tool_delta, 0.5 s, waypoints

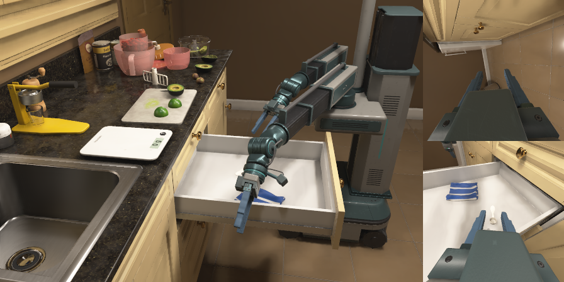R 167 661 1283, -58 51 -63, -73 0 68, 35. L 57 676 768, -32 57 -75, 16 82 55, 50. Camera 1420, -1 48 88, 100 3 0

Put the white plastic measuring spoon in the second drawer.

done
